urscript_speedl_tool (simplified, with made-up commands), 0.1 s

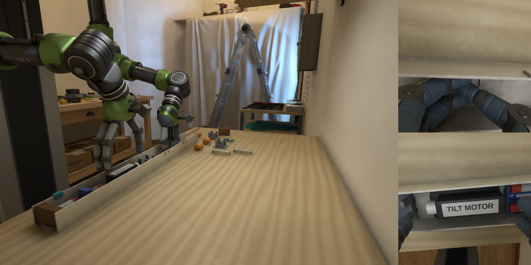R -183 177 523, 0 100 0, -36 0 -93, 110, tips 0 -64 145, 12 63 147, -12 63 147. L -102 230 722, -3 99 -11, -37 -11 -92, 0, tips 0 2 142, 12 -1 144, -12 1 144. Base. Camera 246, 0 22 97, 100 0 0

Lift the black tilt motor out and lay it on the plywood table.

right: speedl(in_tool([0.006, 0.001, 0.063, 0.00, 0.00, 0.00]), a=5)
right: rq_move(31)
right: set_thumb([0.000, 0.000, 0.000])
right: set_index([0.000, 0.000, 0.000])
right: set_middle([0.000, 0.000, 0.000])
left: speedl(in_tool([0.000, 0.000, 0.000, 0.00, 0.00, 0.00]), a=5)
left: rq_move(254)
left: set_thumb([0.000, 0.000, 0.000])
left: set_index([0.000, 0.000, 0.000])
left: set_middle([0.000, 0.000, 0.000])
set_base([0.000, 0.000, 0.00])
